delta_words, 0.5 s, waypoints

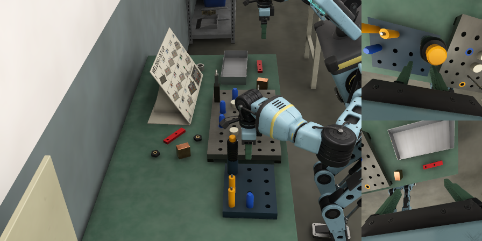R 321 929 1959, 0 100 -1, 12 1 99, 110. L 162 1030 1213, 0 100 1, 12 -1 99, 45. Base. Camera 1165, -4 59 81, 100 7 0

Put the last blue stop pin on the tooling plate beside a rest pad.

R right 0 L left 14 down 29 near 160 tipaway 0 B500500500
